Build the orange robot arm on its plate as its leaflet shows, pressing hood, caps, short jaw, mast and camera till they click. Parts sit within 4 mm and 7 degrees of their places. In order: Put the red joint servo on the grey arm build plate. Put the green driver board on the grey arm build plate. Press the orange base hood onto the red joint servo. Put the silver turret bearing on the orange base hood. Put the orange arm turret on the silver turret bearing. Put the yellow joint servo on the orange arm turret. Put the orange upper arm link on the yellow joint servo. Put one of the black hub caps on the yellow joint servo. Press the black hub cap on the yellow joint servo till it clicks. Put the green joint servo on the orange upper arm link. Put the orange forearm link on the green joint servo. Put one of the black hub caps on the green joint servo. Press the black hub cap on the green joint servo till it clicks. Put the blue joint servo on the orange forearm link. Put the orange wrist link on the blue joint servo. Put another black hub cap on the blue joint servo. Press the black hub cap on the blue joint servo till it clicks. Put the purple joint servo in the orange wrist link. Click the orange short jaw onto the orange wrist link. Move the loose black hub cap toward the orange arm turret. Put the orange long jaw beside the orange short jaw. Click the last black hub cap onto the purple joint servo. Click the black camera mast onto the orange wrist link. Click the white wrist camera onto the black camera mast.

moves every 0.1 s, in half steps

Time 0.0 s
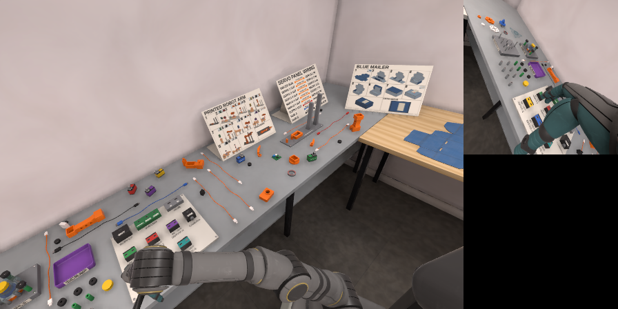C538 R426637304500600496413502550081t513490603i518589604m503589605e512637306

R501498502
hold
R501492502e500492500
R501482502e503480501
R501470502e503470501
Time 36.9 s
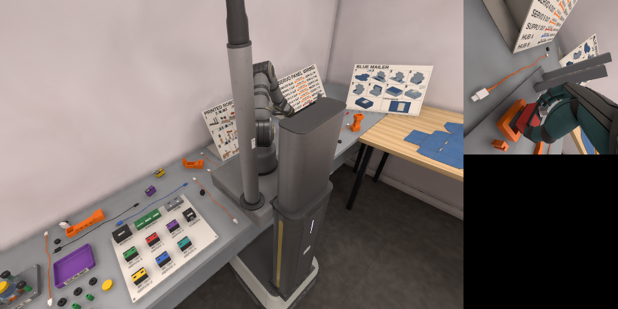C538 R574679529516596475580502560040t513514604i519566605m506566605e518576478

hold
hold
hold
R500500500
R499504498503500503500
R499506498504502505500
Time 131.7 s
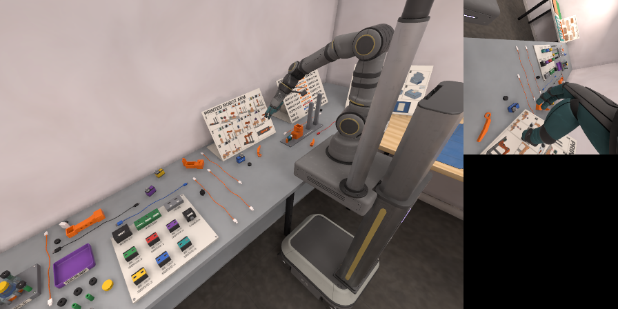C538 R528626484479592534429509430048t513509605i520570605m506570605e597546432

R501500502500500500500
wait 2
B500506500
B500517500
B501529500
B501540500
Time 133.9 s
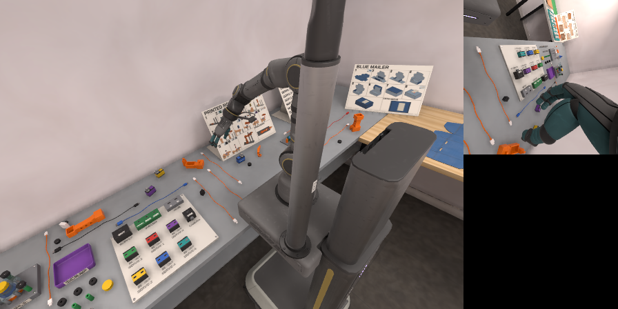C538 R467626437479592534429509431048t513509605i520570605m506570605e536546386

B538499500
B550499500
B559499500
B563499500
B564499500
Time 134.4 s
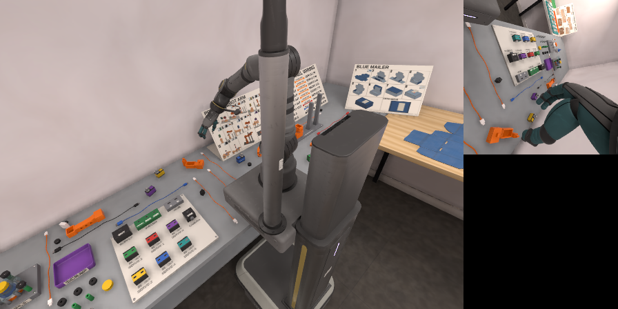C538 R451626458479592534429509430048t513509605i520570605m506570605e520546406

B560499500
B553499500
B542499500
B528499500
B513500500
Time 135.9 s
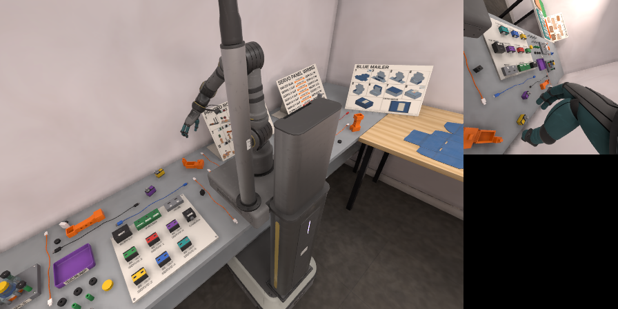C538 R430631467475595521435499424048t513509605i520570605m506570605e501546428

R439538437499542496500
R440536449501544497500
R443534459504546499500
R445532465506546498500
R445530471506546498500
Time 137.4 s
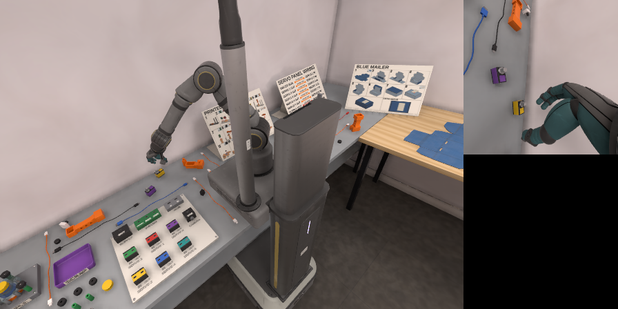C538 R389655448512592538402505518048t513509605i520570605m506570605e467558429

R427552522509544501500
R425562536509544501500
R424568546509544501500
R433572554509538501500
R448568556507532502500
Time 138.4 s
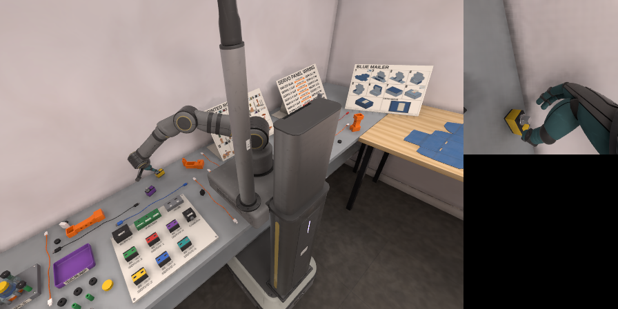C538 R368679463531588535423502564048t513509605i520570605m506570605e442594431

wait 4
R501498502
hold
hold
R506524506
R512546511
R512556513
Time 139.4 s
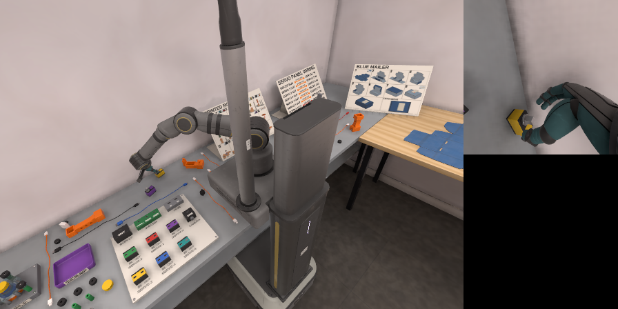C538 R368682464531588536423501563048t513509605i520570605m506570605e442596431

R510544512
R507534508500498500500
R509526508
R506514505
hold
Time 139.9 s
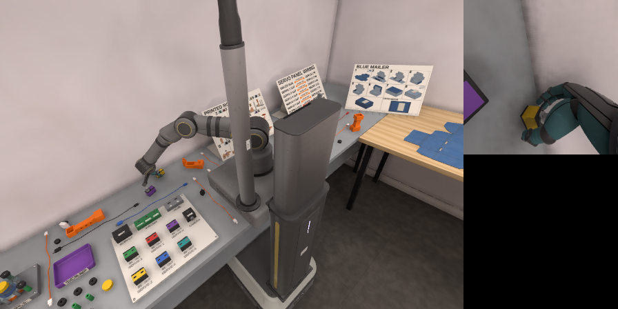C538 R370690465531588536422501563048t513509605i520570605m506570605e441600432

hold
hold
Rt500505500i500495500m500495500
hold
Rt500505500i500495500
Rt500505500i500495500m500495500
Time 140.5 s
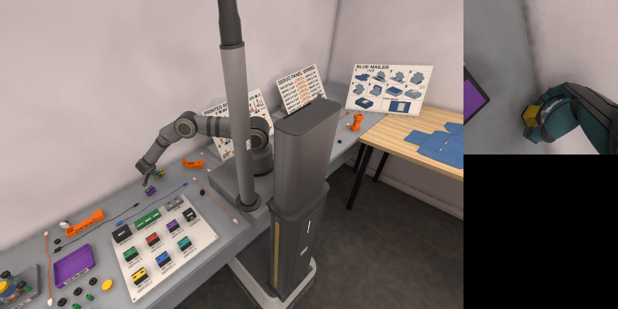C538 R370690465531588536422501563038t513514605i520565605m506565605e441600432

Ri500495500m500495500
Rt500504500i500495500
R501500502t500505500i500496500m500495500
Ri500496500m500496500
Rt500505499i500496500m500496500
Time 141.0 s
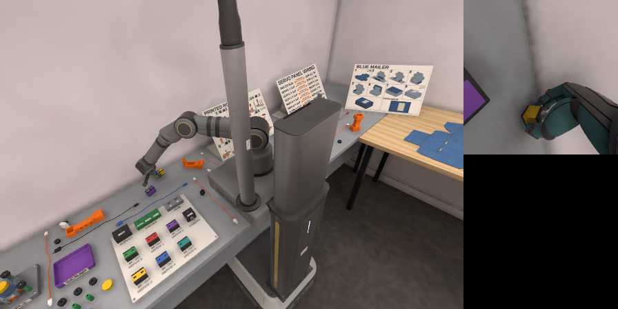C538 R370690466531588536422501563025t513520605i520558605m506558605e441601432

Rt500505499i500496500m500495500
Rt500505500i500496500
Rt500502500i500499500m500499500
Rt501510497i499496498m500497498
Rt501518494i499493497m499493496
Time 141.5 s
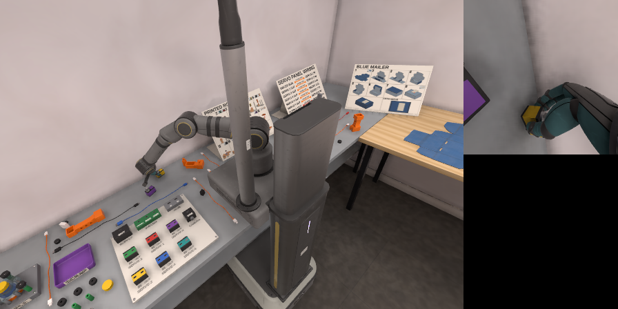C538 R370690466531588536422501563021t513522605i520556605m506556605e441601432

Rt502520493i499491497m499491496
Ri499490498
Rt501518494m500491497
hold
hold
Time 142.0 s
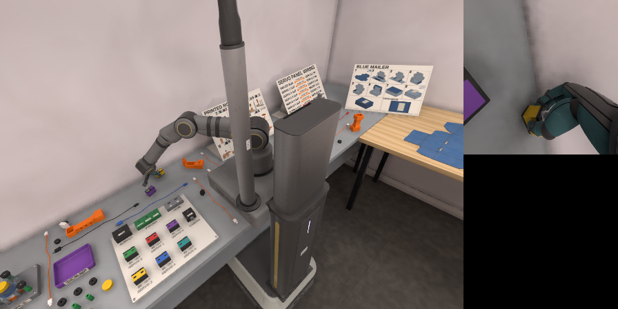C538 R370690466531588536422501563019t513524604i520556605m505556605e441601432

hold
R503484501
R504472501500504500500
R515464502500518500500
R528468504501532502500
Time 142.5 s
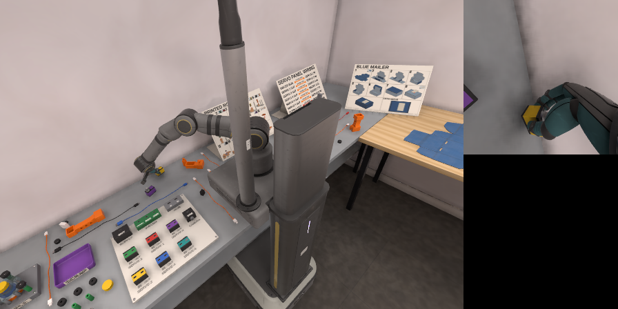C538 R372686466533588534426501567019t513524604i520555605m506556605e441598432

R550470507503542501500
R567470513503544501500e508464493
R584468516504544501500
R594466519504546501500
R605466522506546500500
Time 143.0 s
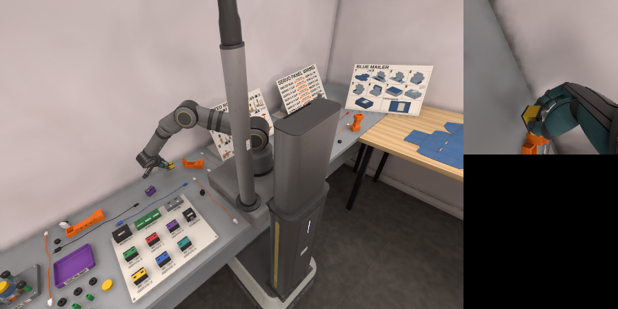C538 R386680467540588525450498586019t513524604i520555605m506556605e444589432

R611464526507546502500
R615464527509544501500
R618462528511544501500
R620466530511546501500
R619466532513544502500
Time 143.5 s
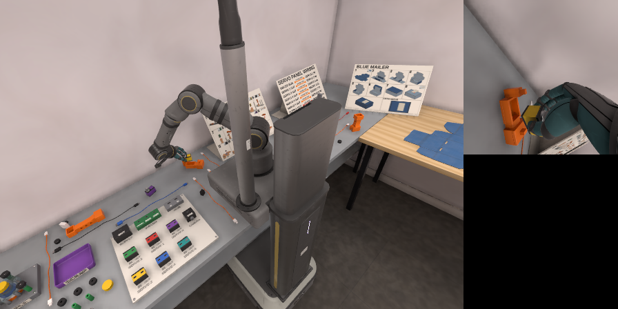C538 R415672473546588515486490599019t513524604i520555605m506556605e451576434

R619470534513544502500
R620472536516542504500e532460503
R623472537516540504500e532462503
R623470539518538503500e535464504
R622470542518538503500e536468508
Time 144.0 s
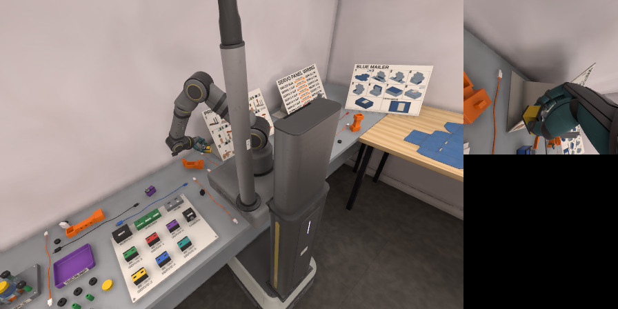C538 R442665481547588512517478596019t513524604i520555605m506556605e459566435

R621472544520538502500e534472508
R620472542520536502500
R622472542520534504500
R624472541522532504500
R624474543525530505500
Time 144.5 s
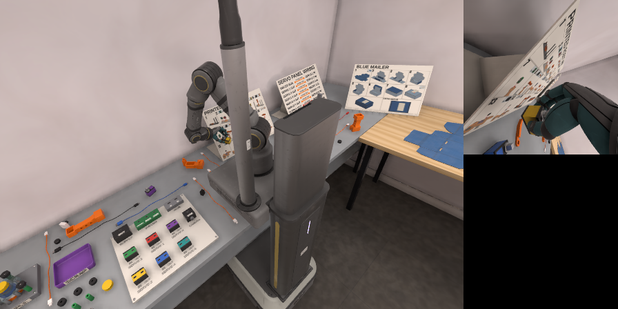C538 R470659490547587513542465584019t513524604i520555605m506556605e467560437

R622478544525528505500
R621480544525526507500
R619480545527524506500
R617480546528522508500
R620482549528518510500
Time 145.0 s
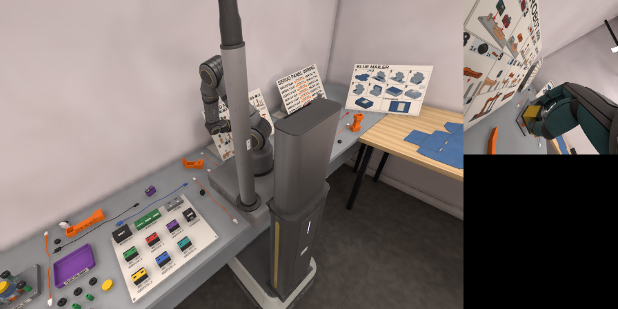C538 R497654499545586522559453565019t513524604i520555605m506556605e474557440

R622486550531516511500
R623488552531514513500e511504528
R623490552531512513500
R623492552533508517500
R625496551534504521500
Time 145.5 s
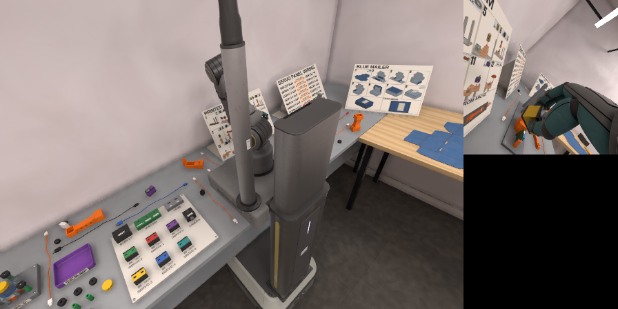C538 R525652511538584538571447546019t513524604i520555605m506556605e478557447

R622498548535500525500t503518494i498490496
R621502544534496527500
R613506540532492530500
R606510538531490532500
R597512535527488533500
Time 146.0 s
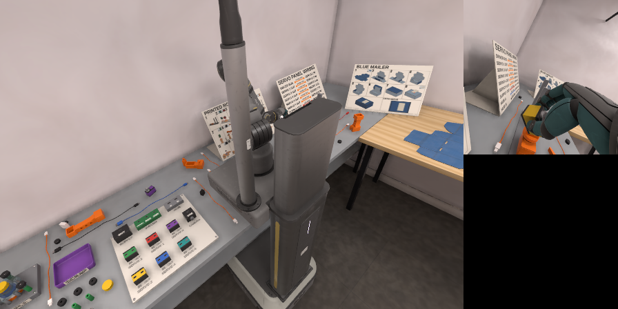C538 R548653520521579558580452537019t514523604i519555605m506555605e487562461

R589514529523484535500
R580514523521482535500
R575516519520480538500
R569518519518480538500
R564522518514478540500t500518494i499490497
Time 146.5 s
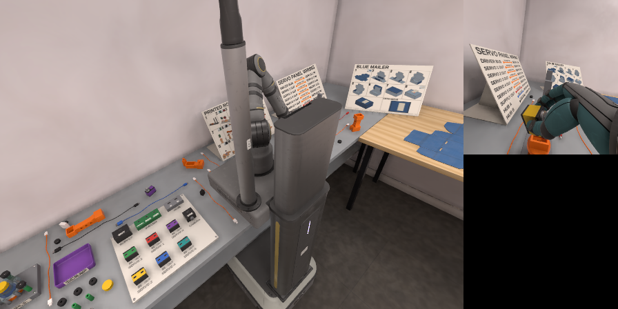C538 R567658526488568572586471541019t514523604i519555605m506555605e508567471

R557524514512476538500
R550524512509476537500
R543524510507476537500
R538526509506474538500
R531528505504474539500
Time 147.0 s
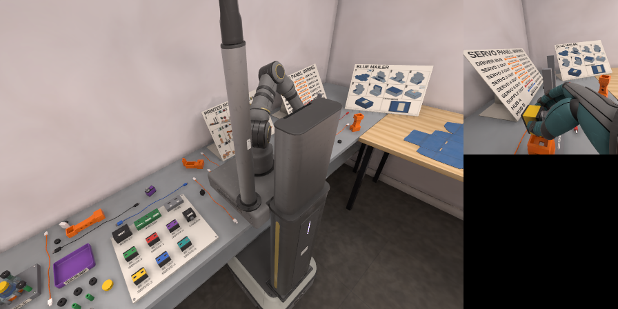C538 R577663529456555571582494556019t513523604i519555605m506555605e527576473

R521528502502476535500
R511520501501484523500
hold
hold
R498498501500500500500
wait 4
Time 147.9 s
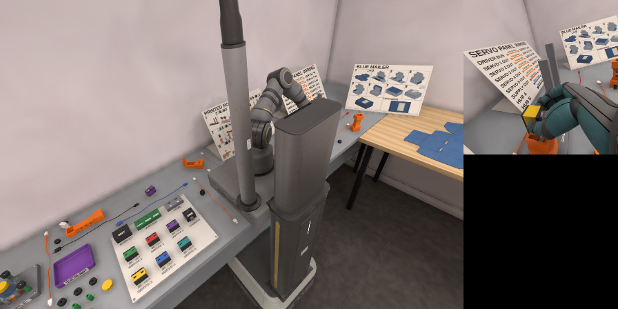C538 R578667529443548566577504564019t513523604i519555605m506555605e535583473

hold
R498500501
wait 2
R496500501
R496504501
R495506504501500497500
R497508503
R497506503
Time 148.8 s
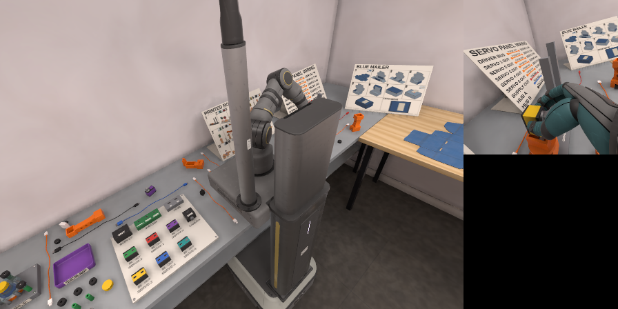C538 R578668529443548567577503564019t513523604i519555605m506555605e535584474

R498504501499500498500
R498502501
R498502501
R497504503
R499504503
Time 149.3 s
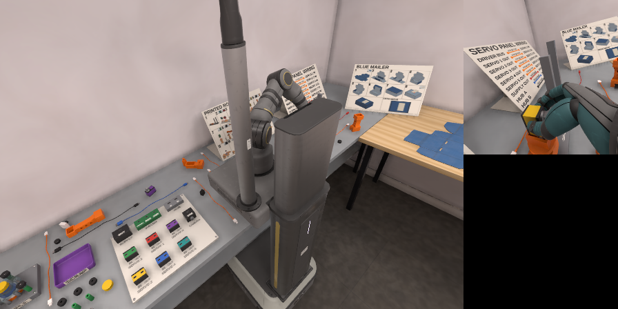C538 R578669529443549567577503564019t513523604i519555605m506555605e535585474

R498504501
R498504501
R498506501
R498508501
R498512501500502500500
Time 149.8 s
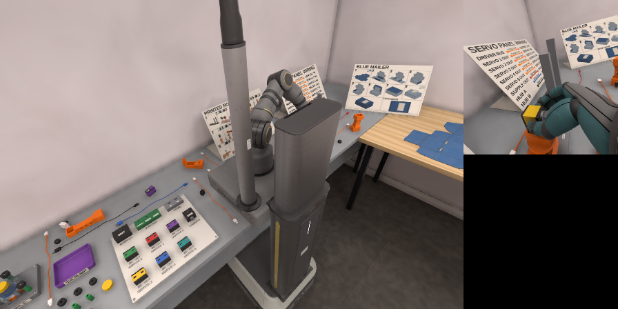C538 R578670529443549567577503564019t513523604i519555605m506555605e536586474

R498514501
R500514500502502499500
R500510500502502499500
R500506500
R499506503
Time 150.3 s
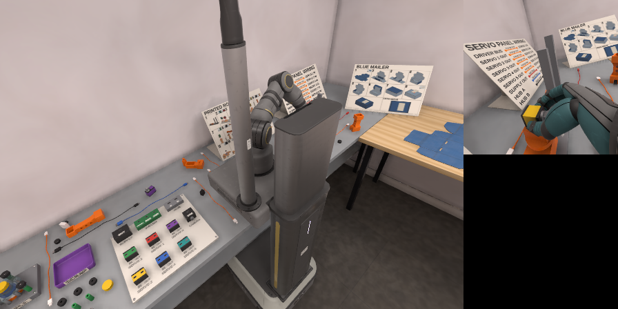C538 R578673529444548568578502562019t513523604i519555605m506555605e537588475

Rm499491496
hold
hold
Rt501514496i500493498m500493497
Rt500505499i500498499m500498499
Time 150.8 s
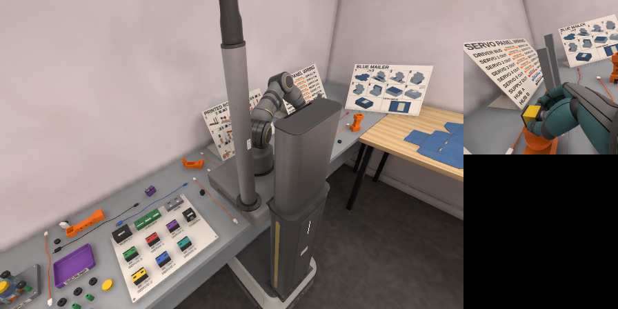C538 R578674530444548568578502562020t513523604i520555605m505555605e537588475

Rt500499500i500501500m500501500
Rt500499500i500501500m500501500
Rt500499500i500502500m500502500
Rt500498500i500503500m500502500
Rt500494500i500506500m500506500
Rt500493500i500506500m500506500
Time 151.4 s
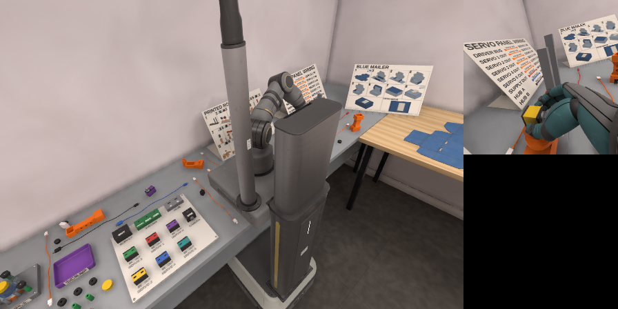C538 R578673530444548568578502562027t512519604i520560605m505559605e537588475

Rt500495500m500505500
hold
R499498498
R504486492
R509474487
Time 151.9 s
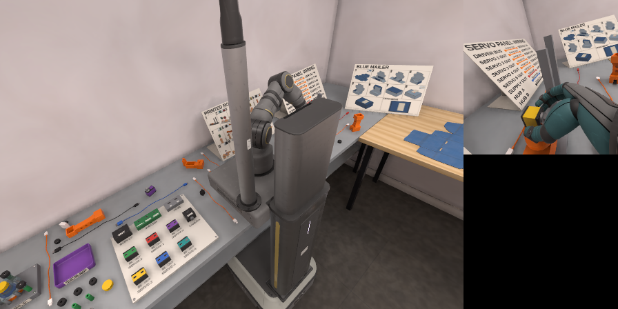C538 R578672529445548568578502562037t512514604i520564605m505564605e537588475

R512466484
R514466483
R509476489
hold
hold
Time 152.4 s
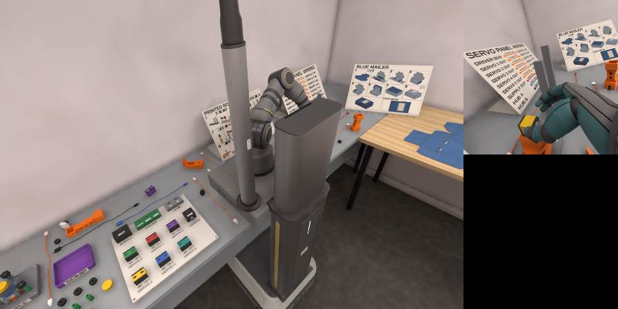C538 R580667526445548568578502562037t512514604i520564605m505564605e537583473

R498500501
hold
R502496499497500499500t500497500i500503500m500503500
R516472491489504497500t500492500i500509500m500509500
R531444484477508493500t500487500i500514500m500514500e467448487
R540420479470510490500e454432479
R543410483467512489500i500506500
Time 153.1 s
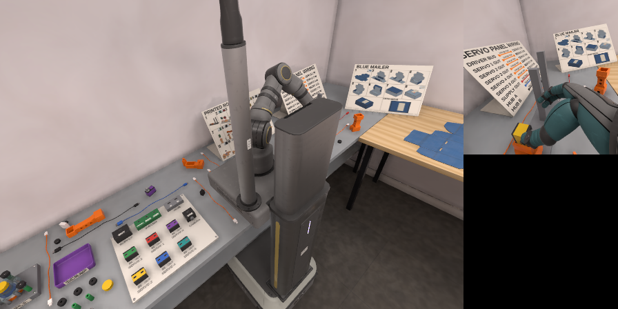C538 R585659523449557564580506559060t512504604i520576605m505576605e532576471

R540408486467512489500
R532406488467512487500
R519410492468514485500
R509414495468514485500
R500422494471516482500
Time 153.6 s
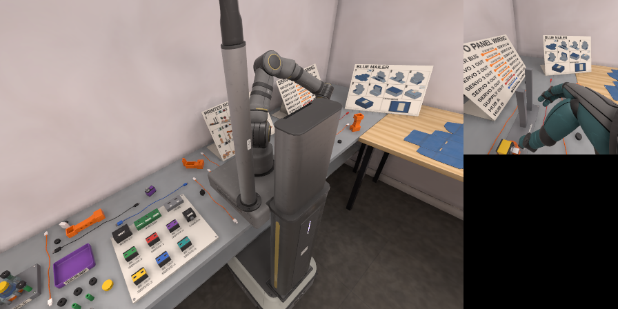C538 R592640520461576552587512548065t512501604i520578605m505578605e520563464

R499430490476516482500
R497454490485512486500
hold
hold
hold
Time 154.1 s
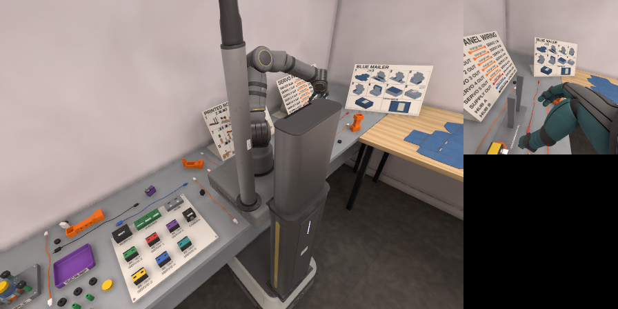C538 R592630518472585545591509540065t512501604i520578605m505578605e513558459

hold
hold
hold
hold
R496500501498500501500
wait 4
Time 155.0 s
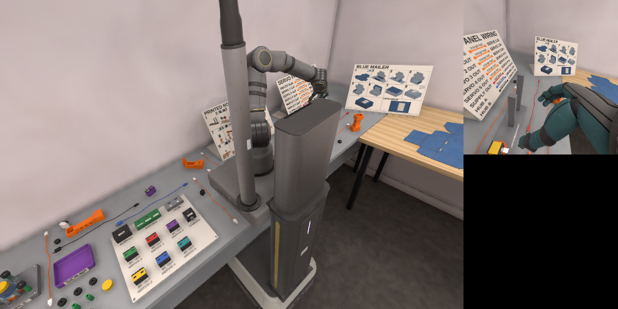C538 R592631518472585544591509540065t512501604i520578605m505578605e513558460

B493500500
B480500500
B464501500
B452501500
B443501500
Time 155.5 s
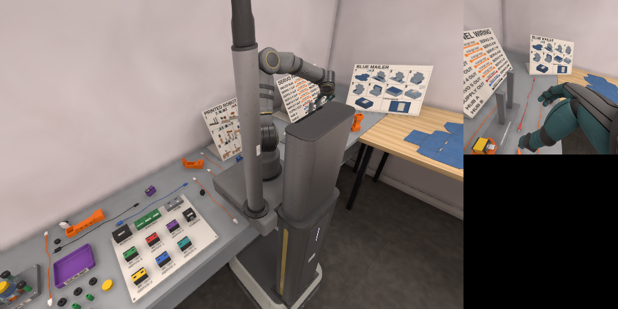C538 R598631511472585544591509540065t512501604i520578605m505578605e520558450

R502500499 B438501500
B436501500
B438501500
B444501500
B454501500
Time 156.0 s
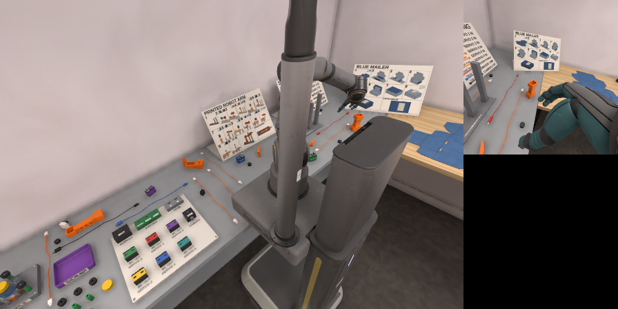C538 R619631483472585545591510540065t512501604i520578605m505578605e540558425

B468501500
B483501500
B495497500
B500487500
R501500502 B500473500
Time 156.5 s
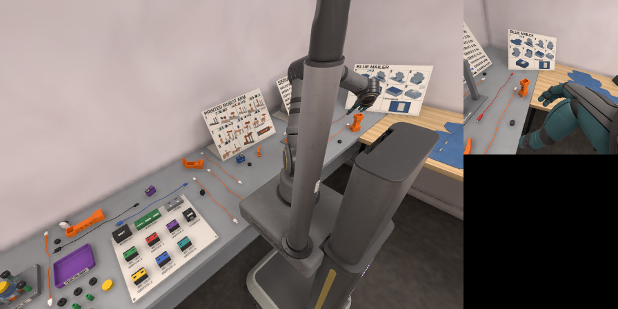C538 R625630477472585545591509540065t512501604i520578605m505578605e546558419

B499460500
B499449500
B499441500
B499435500
B499433500
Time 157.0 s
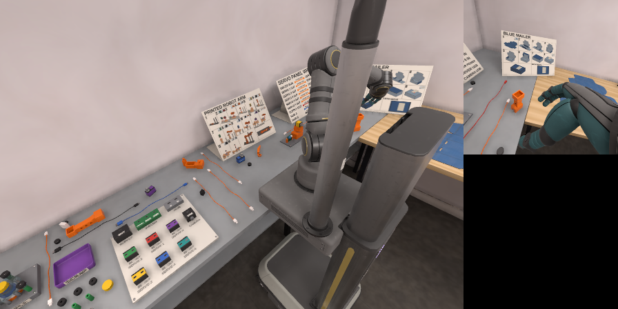C538 R646631493472585545591509540065t512501604i520578605m505578605e567558435

B499435500
B499440500
B499447500
B499456500
B499468500
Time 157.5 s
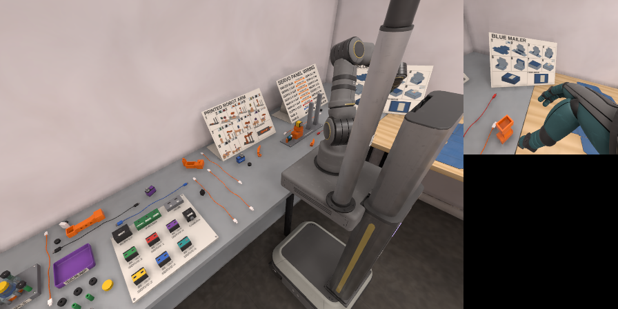C538 R670631512472585544591510540065t512501604i520578605m505578605e590558453

B500483500
hold
hold
hold
hold
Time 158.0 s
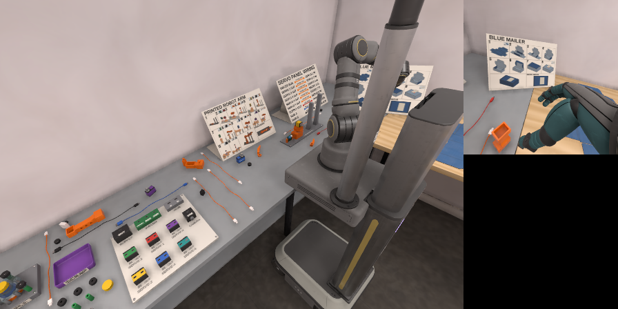C538 R673631514472585545591509540065t512501604i520578605m505578605e594558456

R495518525500498485500
R488538548498498473500
R481560569496498466500
R478570578495500464500
R472576580491504465500
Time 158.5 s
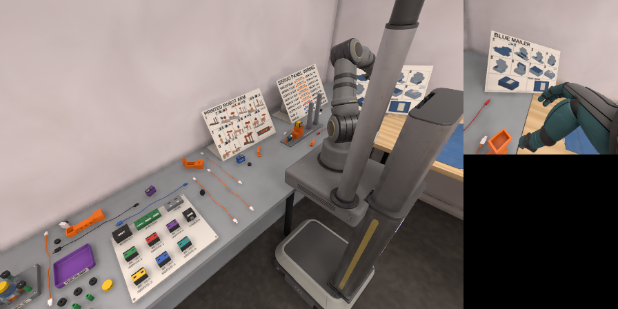C538 R672638523484589543591496541065t512501604i520578605m505578605e592562461

R469576577487510466500
R469570562482518474500
R473560542478522482500
R481542520474526491500
R487526504473526500500
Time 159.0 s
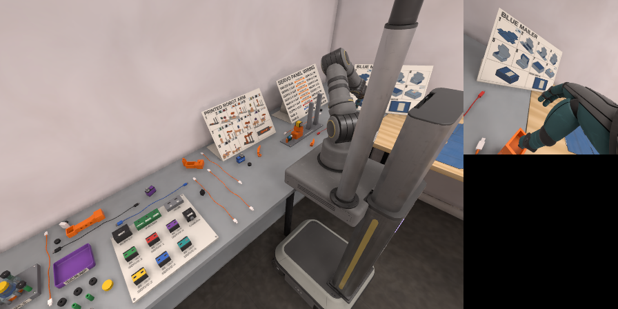C538 R666655536508596528594483531065t512501604i520578605m505578605e590570470

R492512494473524508500
R493512490471524515500
R495516489472522519500
R497516490473520521500
R498512492482512516500
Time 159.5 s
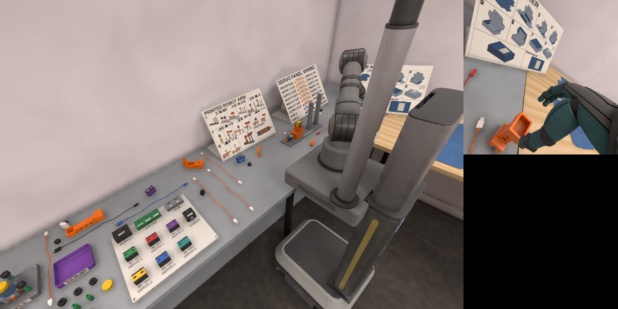C538 R665659533501600507599498515065t512501604i520578605m505578605e604571467

hold
hold
hold
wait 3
R503498501
hold
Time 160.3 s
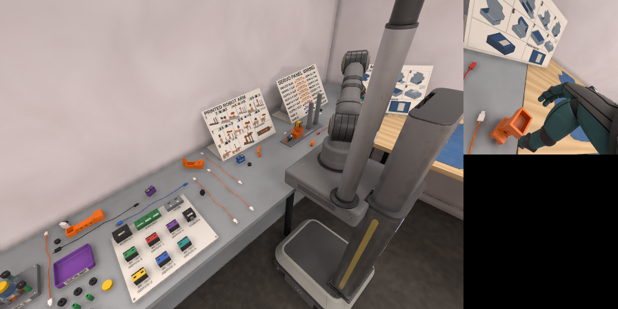C538 R664659533497600503599502513065t512501604i520578605m505578605e606572467

hold
hold
R498526501
R498552501
R499560503
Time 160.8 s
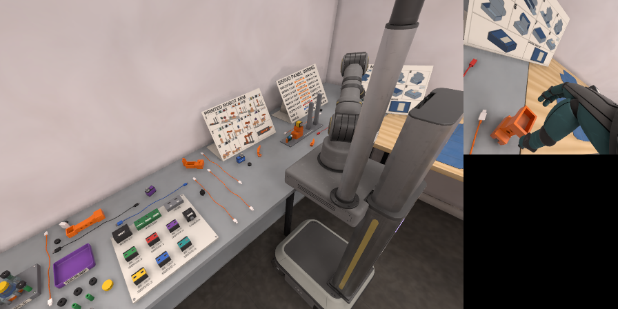C538 R665663533497600503599502513065t512501604i520578605m505578605e606574469

R499548503
R498534501
R497526499
R497516499
hold
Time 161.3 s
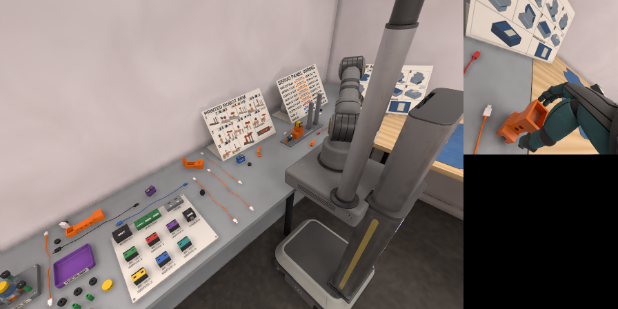C538 R664672533497600503599502513065t512501604i520578605m505578605e606579472

hold
hold
R498496501t500506500i500493500m500495500
R497496503
Rt500506500i500494500m500495500
Rt500505500i500494500m500495500
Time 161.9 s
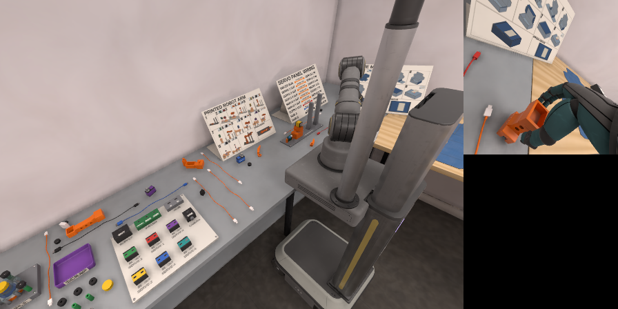C538 R664672533497600503599502513053t512507604i520571605m505573605e606579472

Rt500505500i500494500m500495500
Rt500505500i500494500m500495500
Rt500505500i500495500m500495500
Rt500504500i500496500m500495500
Rt500504500i500496500m500495500
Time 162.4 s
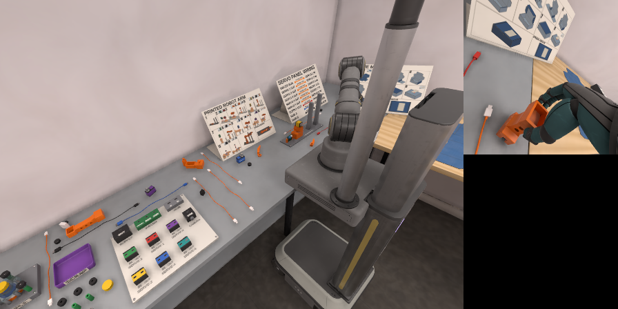C538 R664672533497600503599502513040t512512604i520564605m505566605e606579472

Rt500499500i500501500m500496500
Rm500496500
Rt501505500i500498500m500499500
Rt501514498i500494499m500496499
Rt502522496i499490499m500493498
